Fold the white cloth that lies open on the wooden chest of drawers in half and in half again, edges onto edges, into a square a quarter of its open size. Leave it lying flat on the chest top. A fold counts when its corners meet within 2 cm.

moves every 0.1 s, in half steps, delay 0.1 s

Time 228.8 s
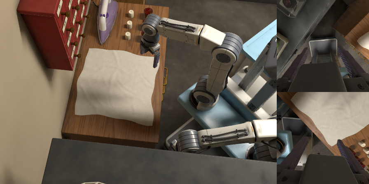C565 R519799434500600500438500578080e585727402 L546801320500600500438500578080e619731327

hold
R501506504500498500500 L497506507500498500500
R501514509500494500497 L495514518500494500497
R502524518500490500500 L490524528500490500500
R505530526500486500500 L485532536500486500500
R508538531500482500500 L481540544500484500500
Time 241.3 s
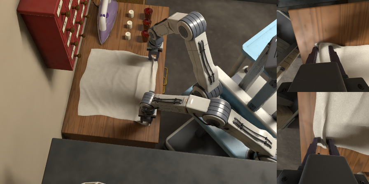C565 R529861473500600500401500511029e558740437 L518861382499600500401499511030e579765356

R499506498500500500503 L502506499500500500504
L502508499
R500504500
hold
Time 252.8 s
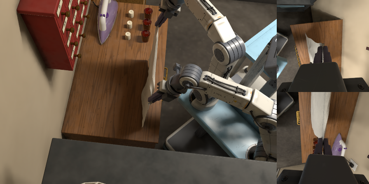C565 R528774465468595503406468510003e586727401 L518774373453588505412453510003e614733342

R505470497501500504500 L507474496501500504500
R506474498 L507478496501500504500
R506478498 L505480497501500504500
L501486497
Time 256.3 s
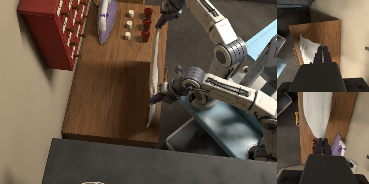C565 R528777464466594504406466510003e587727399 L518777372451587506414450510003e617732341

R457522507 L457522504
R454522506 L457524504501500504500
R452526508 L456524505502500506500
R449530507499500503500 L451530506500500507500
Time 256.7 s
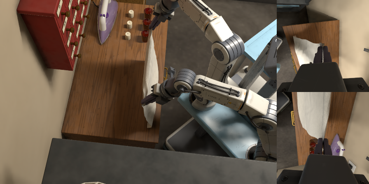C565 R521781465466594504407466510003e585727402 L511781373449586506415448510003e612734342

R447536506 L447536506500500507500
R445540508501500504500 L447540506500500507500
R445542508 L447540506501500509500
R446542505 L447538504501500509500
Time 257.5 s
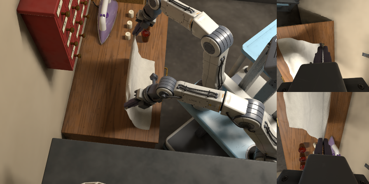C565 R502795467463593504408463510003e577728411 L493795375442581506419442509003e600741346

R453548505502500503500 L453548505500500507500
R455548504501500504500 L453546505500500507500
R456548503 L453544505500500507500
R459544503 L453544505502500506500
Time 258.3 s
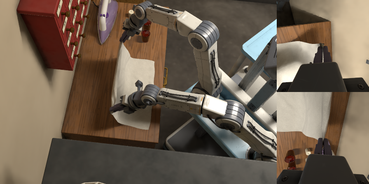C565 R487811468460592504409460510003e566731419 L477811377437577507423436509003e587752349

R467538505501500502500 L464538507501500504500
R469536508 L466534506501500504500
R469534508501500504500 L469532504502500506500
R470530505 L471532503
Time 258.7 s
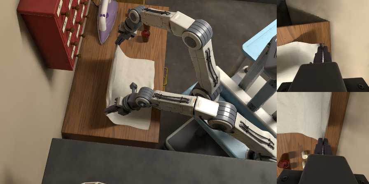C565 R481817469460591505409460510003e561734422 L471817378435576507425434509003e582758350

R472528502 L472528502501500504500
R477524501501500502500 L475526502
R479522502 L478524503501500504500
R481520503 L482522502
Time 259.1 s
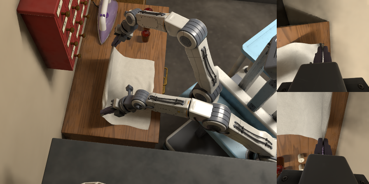C565 R476822469458591505410458510003e557736425 L466822378433574507426433508003e578764351

R482518502 L484516501
R487512502499500503500 L490510499
hold
hold
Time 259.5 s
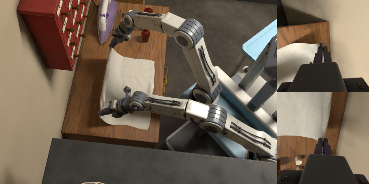C565 R473825470458591505410458510003e554737426 L464825378432573508427432508003e576767351

hold
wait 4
R506498501502500499500 L504500499
R512500499501500497500 L508500502499500498500
R517500501 L516500502499500496500
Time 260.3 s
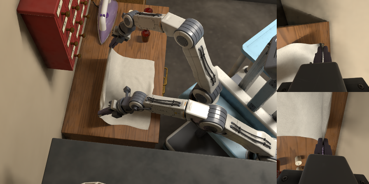C565 R474825470458590505410457510003e554737426 L464825378432573508427432508003e576767351

R522502500499500496500 L522500500498500494500
R523504499499500496500 L525502498499500491500
R528508498498500494500 L527504497499500491500
R531510499498500494500 L528506498499500488500
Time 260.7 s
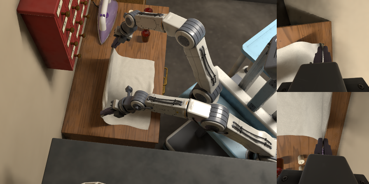C565 R477825470460591505409459510003e555737426 L467825378435575507425434509003e577765351

R533512500500500493500 L533510500499500488500
R536512500500500493500 L536512500498500487500
R540516502499500491500 L538518496497500485500
R543520503499500491500 L540522495497500485500
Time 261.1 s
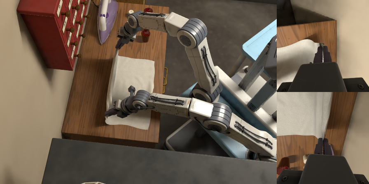C565 R482827469463593504408463510003e557736425 L472827378440580507421440509003e579763351

R545528503498500489500 L541526497498500482500
R547532502499500488500 L544532497497500481500
R546536501499500488500 L546534501498500479500
R547538498499500488500 L548538500497498478500
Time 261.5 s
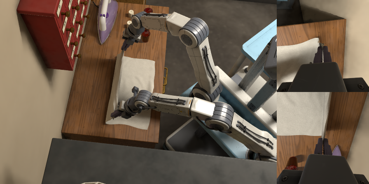C565 R490832470469595503406469510003e558736426 L479831378448585506415448510003e580761351

R548538497499500488500 L548540500497498478500
R549538499500500486500 L545542499496500476500
R548538500499500484500 L547542498496500476500
R546542501499500484500 L545544496498500475500
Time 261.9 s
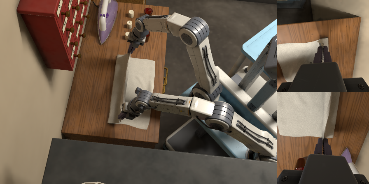C565 R498838470475597503404475510003e559736427 L487838378460591504409459510003e580761352

R544546502499500484500 L547544495497500473500
R543546500499500484500 L543546496497500473500
R540542500499500484500 L539544498498500475500
R535540498498502487500 L535540498497500478500
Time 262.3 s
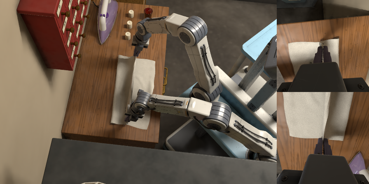C565 R506846470485599502402485510003e557737429 L495846378474597503404474511003e578764352

R529538497498502487500 L531534496497500478500
R527534497499500488500 L527532497497500481500
R521532496499500491500 L522530497498500482500
R519528497499500491500 L521530498497500485500
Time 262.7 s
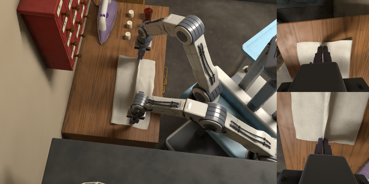C565 R511853469493600501401493511003e555739432 L501852377487599502401487511003e576768353

R517526496500500493500 L518528498498500487500
R515522497500500493500 L515526497498500487500
R513518498500500493500 L512520497498500489500
R512514499 L511518498499500491500
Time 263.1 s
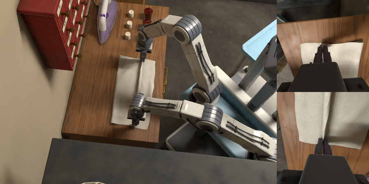C565 R515857469497600501401497511003e553741433 L504857377495600501401495511003e574773354

R509510499499500496500 L511512498498500494500
R506506498 L506508498
hold
R502502499 L502504499
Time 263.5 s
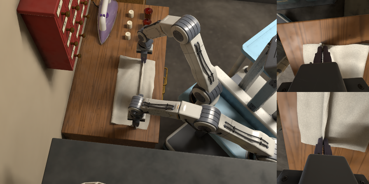C565 R516859468500600500401500511003e552741434 L506860377499600500401499511003e573775354

hold
hold
hold
hold
R504502499500500500514 L504500499500500500515
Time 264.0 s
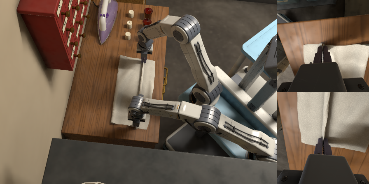C565 R516859468500600500401500511003e552741434 L506860377500600500401500511003e573775354

R507502500500500500516 L509500499
R510502501 L512500499
R510500501500500500507 L512500499500500500508
R512502499 L512498499
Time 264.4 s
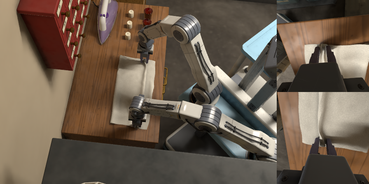C565 R517860468500600500401500511019e552741434 L507860376500600500401500511018e573774354

R512502499500500500508 L511498498500500500508
R512500499 L511498498
R511498498500500500508 L511500498500500500507
R511498498 L512500499
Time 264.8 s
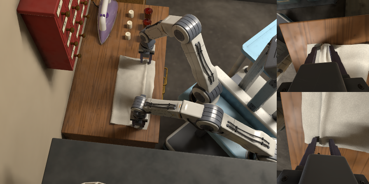C565 R519860468500600500401500511034e553741434 L509860376500600500401500511034e574771354

R511500498500500500507 L512500499500500500508
R511500498 L513500498
R511500498500500500508 L513498498500500500507
R511498498 L513498498
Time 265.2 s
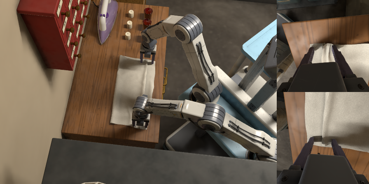C565 R521860468500600500401500511049e554740434 L511860376500600500401500511049e575769354

R512498499500500500508 L512498499500500500508
R511500498 L512500499
R511500498 L512500499
hold
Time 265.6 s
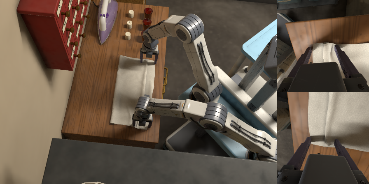C565 R523860468500600500401500511065e555740434 L513860376499600500401499511064e577767353

hold
hold
hold
R500494500 L500496500
R497488499500500500504 L498492501500500500505
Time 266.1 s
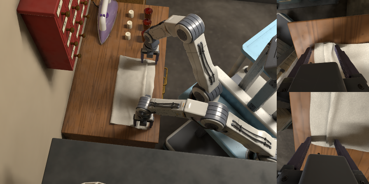C565 R524860467500600500401500511065e556739434 L514860376500600500401500511064e577766353

R494484499 L495486503
R492482498 L491482504500500500503
R483486499 L480484506
R469490501 L467488508
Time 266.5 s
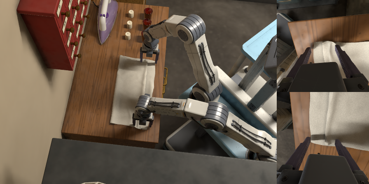C565 R523857467500600500401500511069e556739432 L513857376499600500401500511067e577766353

R449494503 L444492510
R435496503500500500505 L428496511500500500503
R432498502 L430498513
R442502503 L443500511
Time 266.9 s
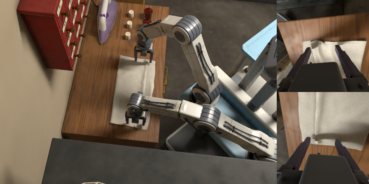C565 R514856468500600500401500511073e553740432 L503856378500600500401500511070e572775355

R457508504500500500497 L462504511
R470514505 L477508505e477614505
R482514502e484512508 L491508504500500500500
R491508501 Le494548502
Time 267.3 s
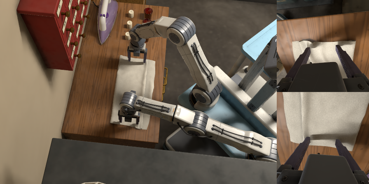C565 R506858468500600500401500511071e548744434 L497857380500600500401500511070e567795356

hold
hold
hold
L500498500
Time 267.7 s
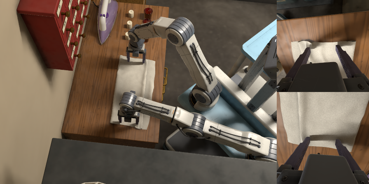C565 R506858468500600500401500511071e547745434 L497857380500600500401500511070e566801356

hold
hold
L500500500
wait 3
R500502500 L500502500
R500504500 L500504500
R500506500 L500506500
R500506500 L500506500
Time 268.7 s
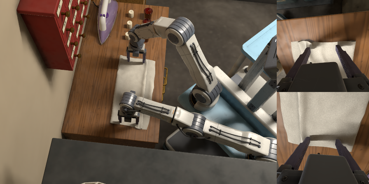C565 R506859468500600500401500511071e547745434 L496858380500600500401500511070e566802356

L500506500
R500504500 L500506500
R502504499 L500506500
R500506500500500500494 L500506500500500500495
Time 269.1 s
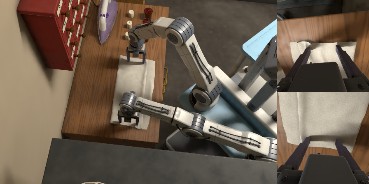C565 R506859468500600500401500511071e547745434 L496859380500600500401500511070e566802356

R498506501 L499506498
R496504501 L499506498
hold
hold
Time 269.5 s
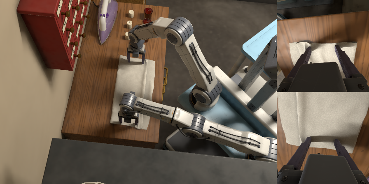C565 R505860468500600500401500511065e546746435 L496860380500600500401500511065e566802356

R500500500
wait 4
Le498516501
L498498501501500502500
L494498502e500496500
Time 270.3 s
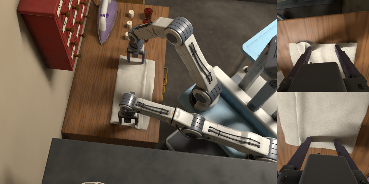C565 R505860468500600500401500511065e546746435 L496860380500600500401500511065e566803356

Re500500500 L488496503502500506500e503468501
L484492505501498509500e506446501
L484494505501498512500
L483488504502498513500
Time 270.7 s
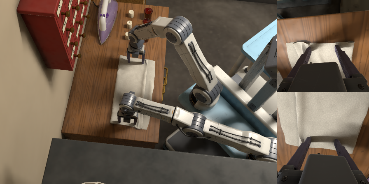C565 R505861468500600500401500511065e545745435 L494860380497600500401497510065e566801356

L488486503500500514500
L491488501500500514500
L496488501501500516500
L502488499503500515500
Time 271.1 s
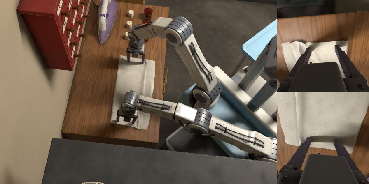C565 R505861468500600500401500511065e546746435 L492857381488599500401488510065e568789356

L508490497502502513500
L512490497502502511500
L513490498502502511500
L511492498
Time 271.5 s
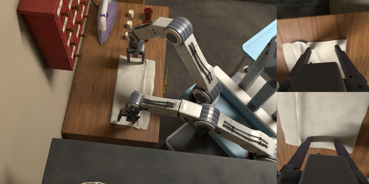C565 R505861468500600500401500511065e546746435 L493856380480598502403480511065e572777355

L509496499501500504500
hold
hold
hold
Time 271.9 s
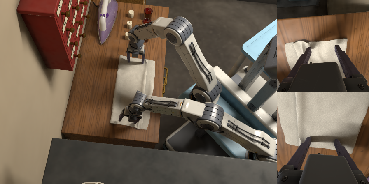C565 R505861468500600500401500511065e546746435 L495855380478597502403478511065e575771355

hold
R502496499500500507496 L503502501500500500495
R504492499501500512488 L504504499500500500488
R506488501502500518500 L507506500
R507486503502500521492 L509506499500500500492
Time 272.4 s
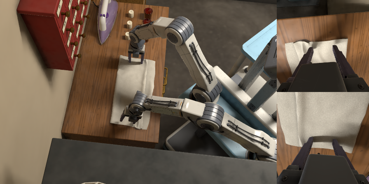C565 R505860468497600500401497511053e547745435 L495856380478597502403478511053e575771355

R506490501503500522500 L509508499
R506494498503500522496 L509510499500500500495
R503500498502500521500 L507510500
R504502499502500518500 L507510500
